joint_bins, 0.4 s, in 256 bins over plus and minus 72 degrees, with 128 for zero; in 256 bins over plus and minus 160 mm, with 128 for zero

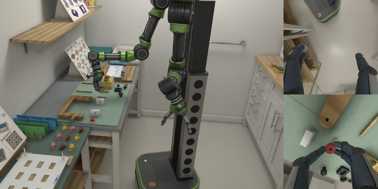R joints 1 13 79 36 -106 73, 518 -167 87, 1 -3 -100, 38 -92 3, 18, tips 0 -20 144, 12 15 146, -12 15 146. L joints 65 -18 125 -38 -98 -113, 137 487 168, 0 -6 -100, -78 62 -4, 126, tips 0 75 145, 12 -74 147, -12 -74 147. Torso joints 816. Base. Camera 546 1591 949, -17 -87 -46, -98 18 3

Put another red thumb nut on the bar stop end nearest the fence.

147 133 121 127 128 124 5 128 127 129 128 127 128 128 127 128 128 128 128 128 128 128 255 128 128 128 128 128 128 128 128 128 128 128 128 128
